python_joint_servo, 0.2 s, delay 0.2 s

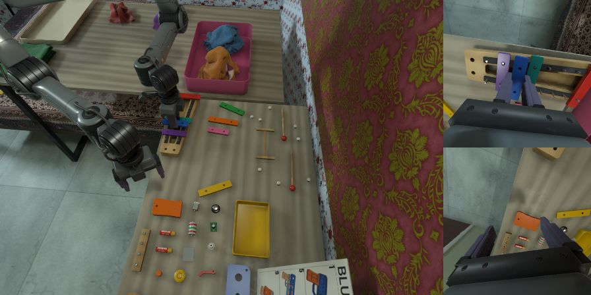R joints 28 -15 -26 66 0 -98 29, 533 31 945, 0 0 -100, 0 100 0, 94. L joints -12 16 -33 112 63 -97 30, 297 192 868, 0 0 -100, -85 53 -1, 24. Torso joints 567. Base. Camera 929 107 1618, -50 22 -84, 41 91 0
right.servo_j([0.491, -0.260, -0.447, 1.151, -0.001, -1.702, 0.514])
right.gripper.move(0.094)
left.servo_j([-0.213, 0.275, -0.574, 1.961, 1.105, -1.694, 0.527])
left.gripper.move(0.024)
torso.move(0.567)
base.move(0.000, 0.000, 0.000)

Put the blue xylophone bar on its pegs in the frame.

left.servo_j([-0.203, 0.279, -0.584, 1.950, 1.102, -1.699, 0.539])
left.gripper.move(0.000)
